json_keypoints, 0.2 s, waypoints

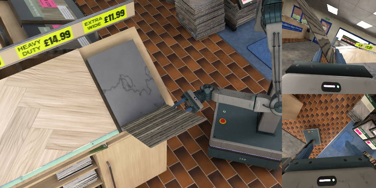R 353 -530 1421, 0 0 -100, 0 -100 0, 110. L 429 578 1018, 54 82 18, 74 -57 35, 41. Camera 265 1579 2372, 21 -60 -77, -96 -27 -5
{"right": {"points": [353.1, -530.1, 1540.9, 352.9, -464.9, 1421.0, 352.9, -594.9, 1420.9]}, "left": {"points": [364.0, 479.2, 996.8, 452.0, 560.3, 1028.7, 406.8, 595.0, 1007.1]}}

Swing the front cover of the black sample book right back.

{"right": {"points": [352.9, -530.3, 1540.9, 352.8, -465.3, 1420.9, 352.8, -595.3, 1420.9]}, "left": {"points": [348.1, 495.1, 963.0, 432.0, 581.5, 993.4, 387.3, 612.9, 960.1]}}
